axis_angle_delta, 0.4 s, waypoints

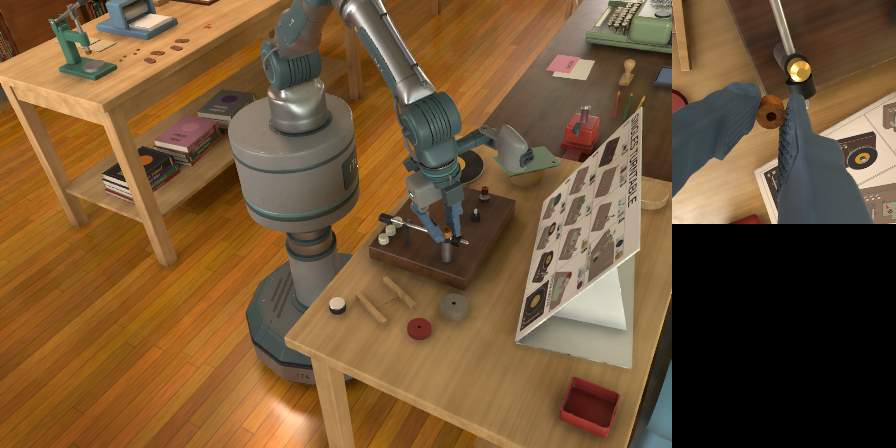R 475 -474 145, 14 11 -98, 80 57 18, 19. Base. Camera 540 -1332 876, -25 73 -63, 97 24 -10

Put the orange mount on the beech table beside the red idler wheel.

position: 4.6 -11.3 -8.5; rotation: -0.02 0.01 -1.00 26.6; gripper: 1.3
base: 0.0 0.0 0.0
